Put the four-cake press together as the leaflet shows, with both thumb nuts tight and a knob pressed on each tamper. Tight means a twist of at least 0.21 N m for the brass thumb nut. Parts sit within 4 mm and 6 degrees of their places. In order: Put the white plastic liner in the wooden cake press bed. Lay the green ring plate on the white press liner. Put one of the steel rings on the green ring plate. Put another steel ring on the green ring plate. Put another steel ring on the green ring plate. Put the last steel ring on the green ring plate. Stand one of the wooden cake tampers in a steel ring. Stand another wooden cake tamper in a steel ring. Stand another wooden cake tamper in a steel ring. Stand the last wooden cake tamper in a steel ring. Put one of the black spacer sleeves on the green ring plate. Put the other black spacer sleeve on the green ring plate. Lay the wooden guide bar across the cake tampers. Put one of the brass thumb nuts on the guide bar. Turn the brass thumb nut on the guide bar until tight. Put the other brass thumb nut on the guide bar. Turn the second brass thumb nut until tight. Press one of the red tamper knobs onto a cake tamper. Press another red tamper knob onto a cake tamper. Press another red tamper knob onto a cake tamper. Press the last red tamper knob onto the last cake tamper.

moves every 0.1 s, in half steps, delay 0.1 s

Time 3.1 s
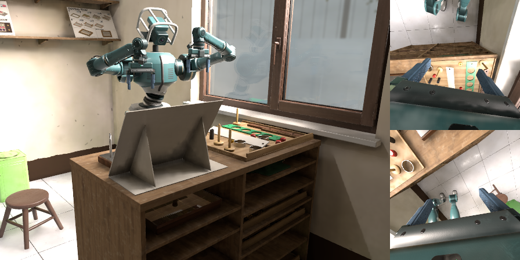C515 R433554661500600500410500456110e370530688 L505537725500600500590500545110e553511776

hold
B501499500
B504496499
B508492498
B511488497
B515484495
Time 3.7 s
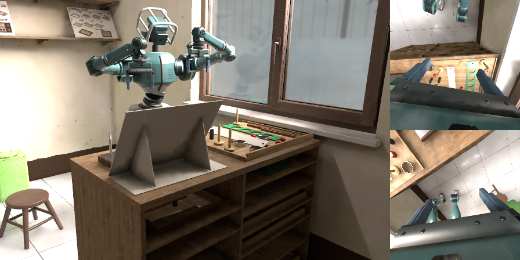C515 R432554659500600500410500456110e369530686 L504537723500600500590500544110e552511774

B519480494
B522477494
B525474493
B527471492
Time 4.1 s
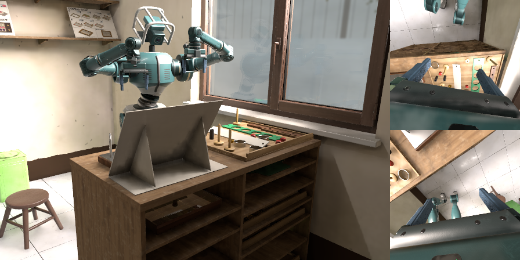C515 R425554649500600500409500458110e363530677 L499537711500600500590500543110e547511761

B530469492
B532466491
B534464490
B535463490
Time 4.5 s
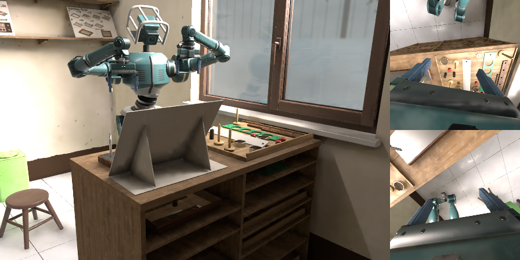C515 R413554629500600500408500460110e350530657 L489538690500600500592500540110e537511735

B536462490
B536461489
B537461489
B537462490
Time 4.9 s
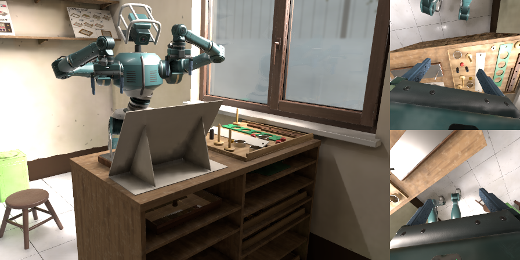C515 R400554608500600500407500463110e338530638 L477537666500600500593500537110e527511710

B536462490
B535463490
B534464490
B532466491
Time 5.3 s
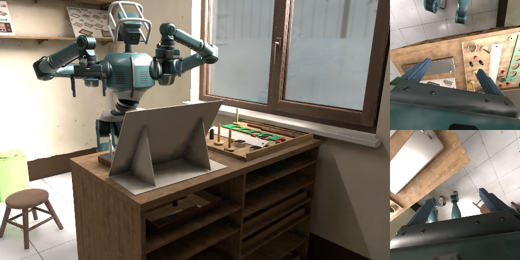C515 R386554588500600500406500466110e325530620 L465537644500600500594500534110e516511687

B530468491
B527471492
B525474493
B522478494
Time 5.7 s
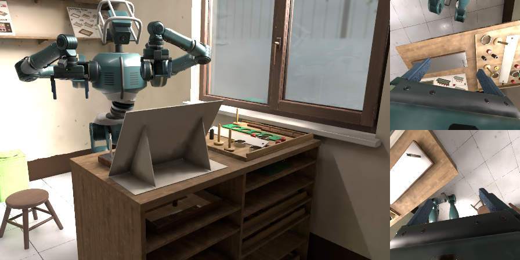C515 R375554574500600500405500468110e316530609 L455537628500600500595500532110e509511672

B518481495
B515484496
B512488497
B508492497
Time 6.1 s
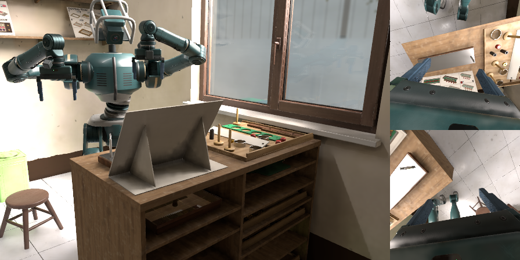C515 R367554563500600500405500470110e308530598 L448537616500600500595500531110e502511658

B504496498
hold
hold
hold
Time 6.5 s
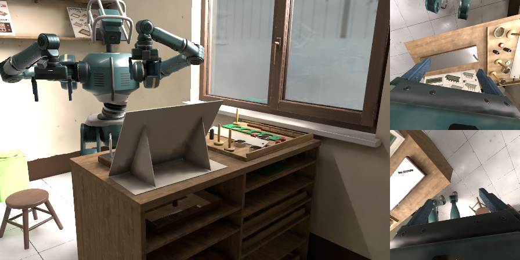C515 R365554561500600500404500470110e307530597 L446537613500600500595500530110e501511657

hold
L500500500
R496502504 L506502503500494500500
R490506507e484496507 L513504505500488500500e510490516
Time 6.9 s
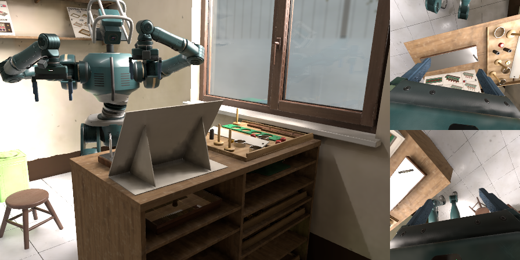C515 R365554561500600500404500470110e307530597 L446537613500600500595500530110e501511657

R486512508 L518504505500482500500e512482527
R481516512e473496512 L521506508500478500496e515478533
R478522515e467492518 L529510511500470500500e519478540
R477522517e464488520 L535512513500466500496
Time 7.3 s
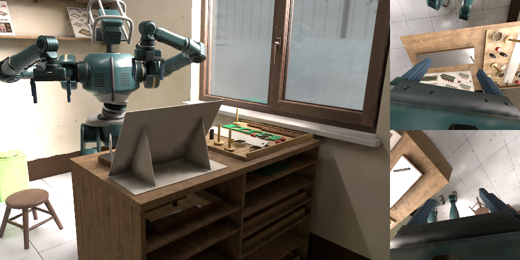C515 R362557563500600500404500470110e301529600 L451539615500600500590500544106e505506664

R476524518e464492520 L538514514500464500500e522500537
R474524516e464494520 L539514512500462500500
R473526515 L539510512500462500500
R473528515 L539512512500462500496
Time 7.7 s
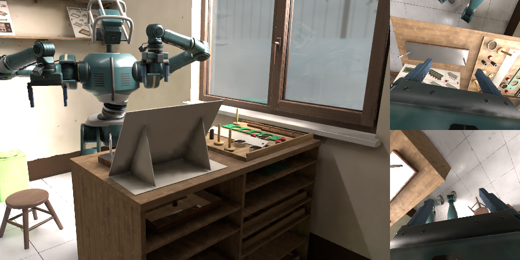C515 R356562567500600500404500470110e293528604 L459542618500600500574501567103e510506671

R473528515 L538514511500464500500
R471524519 L538512511500464500500
R471524519 L537512512500464500500
R473524518 L537512512501462499496
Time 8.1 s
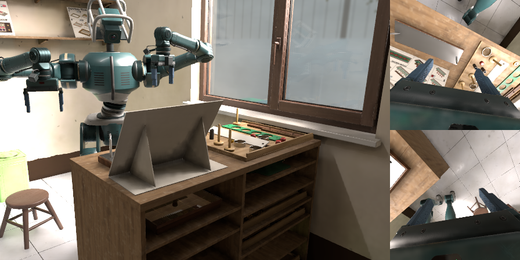C515 R350568571500600500404500470110e287531609 L467544620499600499553501585099e514510678

R473524518 L537512512501462499500
R471524519 L537510512500464500500
R473524518 L538510514500464500500
R471524516 L541512514500462500496
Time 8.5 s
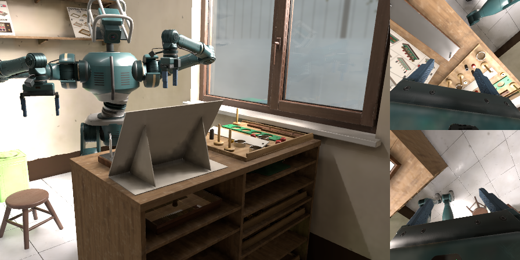C515 R345573574500600500404500470110e282532613 L474547623500600500530500595095e516512682

R474524516 L539512512500462500500
R476526518 L538512514500464500500
R476528518 L537512512500464500500
R476526518 L537512509500464500495
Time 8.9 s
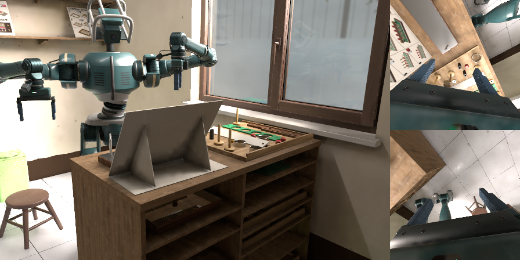C515 R338579578500600500404500470110e276535620 L484549626500600500499500600091e519516690

R476526518 L537512509500462500500
R476528518 L538512511501462499500
R478530518 L538512511500464497500
R480530517 L539514509500464497497
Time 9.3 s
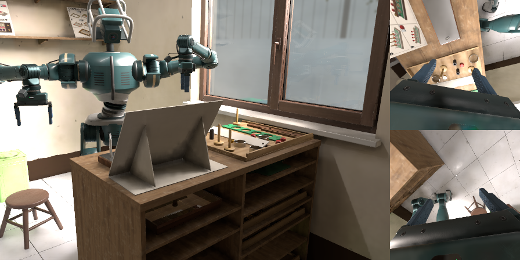C515 R334584582500600500405500470110e272535624 L491552628500600500474500597086e520518694

R481530515 L541514511500462497500
R481530515 L538512511500462497500
R481532515 L537512512499464496500
R483534514 L537512512499464496497
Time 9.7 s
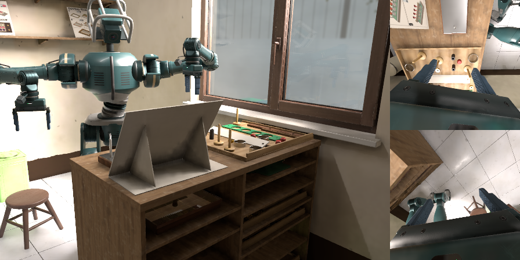C515 R329592585500600500405500470110e268537630 L500555631502600500446501584083e521522700

R486534514 L538512511499464496507
R486532514 L539512509500464494500
R486532514 L539510512500464494500
R486534514 L539510515499462496497
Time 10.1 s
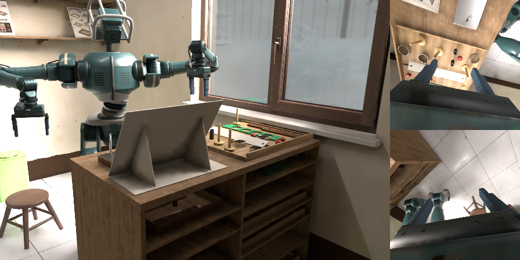C515 R326599588500600500404500470110e266537634 L509558633506600501425504566080e522524704

R488534514 L541512514499462496507
R491536514 L539516512502464496500
R493538513 L539516512502464496500
R491538511 L539514512499464496497
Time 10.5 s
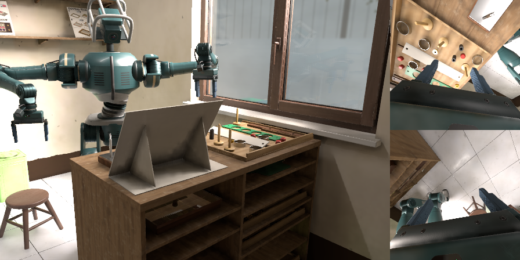C515 R324606591500600500405500470110e265537636 L516560636508600502411506546077e522526706

R491536511 L538514514499464496500
R491536511 L539514515500462494500
R493538513 L538512514500464494500
R493540513 L536512515499464496500
